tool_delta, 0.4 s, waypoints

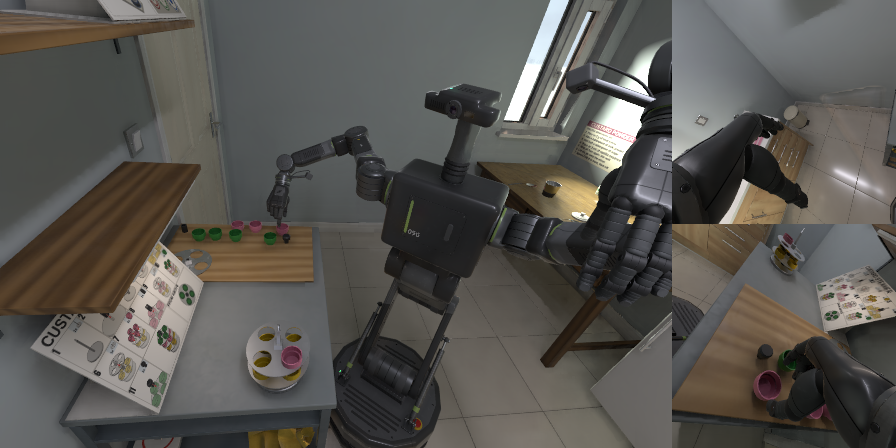R -160 702 1047, 0 100 0, -16 0 -99, 40, tips 15 9 124, 15 84 126, 6 44 74, -10 40 66, -21 39 59. L 317 203 275, 0 100 -1, 56 0 83, 96, tips 15 12 123, 21 -106 124, 4 -106 125, -13 -107 122, -28 -104 102. Base. Camera 783, 5 56 83, 100 -9 0

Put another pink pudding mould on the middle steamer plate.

R500500521501501499501t500500500i500500500m500500500r500500499l500500500 L500500500 B500500500
